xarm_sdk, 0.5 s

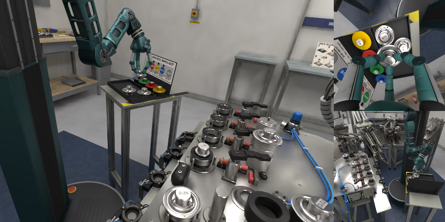R 292 274 84, 1 -1 -100, -97 24 -1, 23, tips 0 -20 151, 18 10 151, -16 9 150. Base. Camera 313 -699 338, 13 89 -43, 99 -9 10
arm.set_servo_cartesian([292.4, 273.9, 84.0, -179.4, -0.5, -104.0])
arm.set_gripper_position(134)
arm.move_thumb(0.0, -20.1, 151.1)
arm.move_index(18.0, 10.4, 151.1)
arm.move_middle(-16.4, 9.4, 150.0)
base.move(0.0, 0.0, 0.0)

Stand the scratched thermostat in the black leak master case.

arm.set_servo_cartesian([265.9, 333.2, 28.1, -179.8, -0.1, -98.7])
arm.set_gripper_position(48)
arm.move_thumb(0.0, -8.5, 146.3)
arm.move_index(3.2, 1.0, 143.2)
arm.move_middle(-4.4, 0.4, 143.0)
